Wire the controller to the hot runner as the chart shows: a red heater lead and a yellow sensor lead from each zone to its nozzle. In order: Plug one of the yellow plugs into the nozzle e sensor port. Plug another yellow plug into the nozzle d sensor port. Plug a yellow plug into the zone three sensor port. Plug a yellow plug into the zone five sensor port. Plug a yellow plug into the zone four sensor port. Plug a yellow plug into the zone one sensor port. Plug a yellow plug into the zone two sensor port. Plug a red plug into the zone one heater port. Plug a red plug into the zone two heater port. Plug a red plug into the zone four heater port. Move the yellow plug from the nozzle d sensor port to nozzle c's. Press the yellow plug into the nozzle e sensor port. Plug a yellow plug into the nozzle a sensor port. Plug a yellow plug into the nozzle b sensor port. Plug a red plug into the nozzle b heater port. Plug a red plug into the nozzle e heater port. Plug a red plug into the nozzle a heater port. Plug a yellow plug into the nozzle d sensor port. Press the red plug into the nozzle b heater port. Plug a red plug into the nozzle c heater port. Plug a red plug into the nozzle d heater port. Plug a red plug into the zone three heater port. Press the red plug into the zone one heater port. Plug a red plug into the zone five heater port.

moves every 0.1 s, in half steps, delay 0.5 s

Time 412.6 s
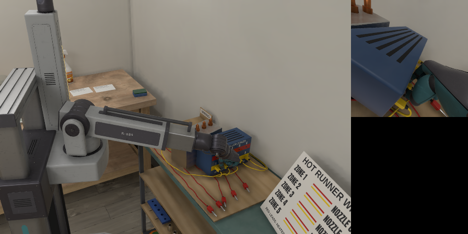C529 R562742575487597518582500558002t516536621i515572623m507533573r493529567l483530559e524690548

R512478482500522500500i500497500m500501503l501501502
R512486479500532500500i500497500m500501502
R511490481502536501500r500501501
R511490481500536500500m500501501l500500501
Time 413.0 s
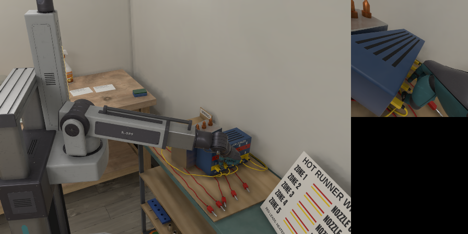C529 R563738574487597518582500558010t515528622i515572623m507534581r492530575l482531568e524687547

R511490481500536500500i500499500
R510492482500538500500
R510494482500536500500
R510494482500536500500
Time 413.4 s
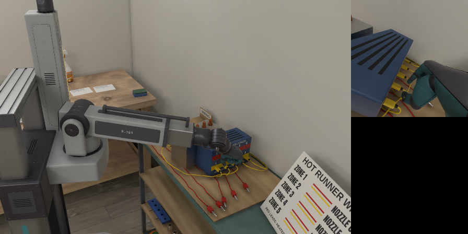C529 R566734570491597521591500541009t515528622i515568623m507535586r492531578l482532570e523683546

R508496481498536499500
R508498481498536499500
R510498482500536500500
R510498482500536500500
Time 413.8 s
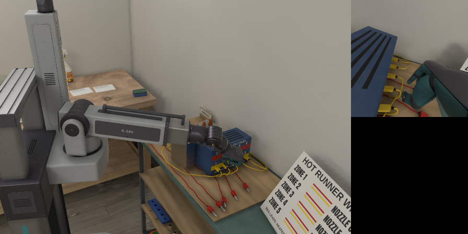C529 R568732566496597524599500514008t515528622i515567623m507536586r492531578l482532571e518681548

R508498481500536500500
R508498484500536500500
R506500487500530500500
R504500491498520499500
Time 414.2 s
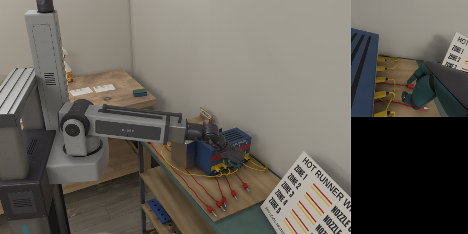C529 R570731562503597524599500486008t515528622i515567623m507536586r492531578l482532571e516680550

R503500495
R504500498500502500500
hold
hold
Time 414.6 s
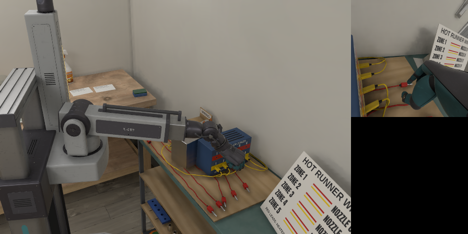C529 R571730558510597523592500460008t515528622i515567623m507536586r492531578l482532571e515680554

R500502500 B500501499
B501509491
B502522476
B503536462
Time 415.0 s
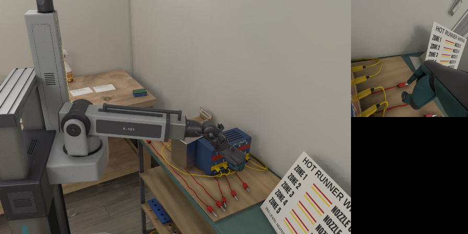C529 R572730557511597522589500455008t515528622i515567623m507536586r492531578l482532571e515680555

B504546452
B505550448
B505548449
B504542456
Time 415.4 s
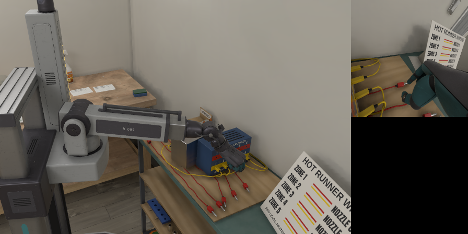C529 R572730555512597522588500453008t515528622i515567623m507536586r492531578l482532571e515680556

B502530469
B501515484
hold
hold
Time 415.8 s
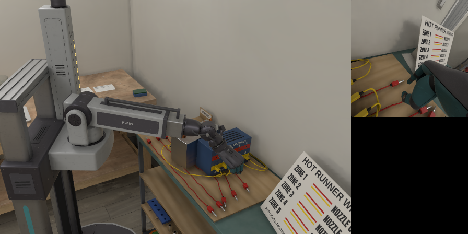C529 R570730551515597519580500440008t515528622i515567623m507536586r492531578l482532571e514680558

hold
hold
R499502497500508500500t500498500i500502500
R497504493500518500500
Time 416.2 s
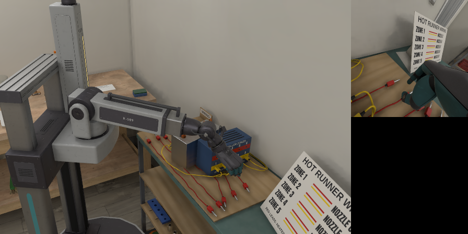C529 R569730548516597518576500434008t515528622i515567623m507536586r492531578l482532571e513680560

R494504494500528500500
R493506493500534500500
R492506490500538500500
R492506490499538502500
